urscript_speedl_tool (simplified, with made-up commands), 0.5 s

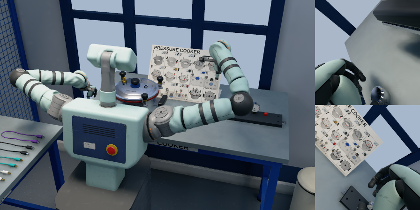R 274 780 1527, 0 100 0, 29 0 96, 19, tips 13 17 91, 14 62 91, 5 36 63. L -373 1032 1755, 0 100 0, -29 0 -96, 27, tips 13 -12 91, 13 -67 91, 5 -36 62. Base. Camera 1924, -1 52 85, 100 1 0

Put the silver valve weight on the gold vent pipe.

right: speedl(in_tool([0.000, 0.000, 0.000, 0.00, 0.00, 0.00]), a=5)
right: rq_move(195)
right: set_thumb([0.000, 0.000, 0.000])
right: set_index([0.000, 0.000, 0.000])
right: set_middle([0.000, 0.000, 0.000])
left: speedl(in_tool([-0.001, 0.000, 0.055, 0.00, 0.00, 0.00]), a=5)
left: rq_move(192)
left: set_thumb([0.002, -0.008, 0.000])
left: set_index([0.002, 0.008, 0.000])
left: set_middle([0.000, 0.000, 0.000])
set_base([0.000, 0.000, 0.000])
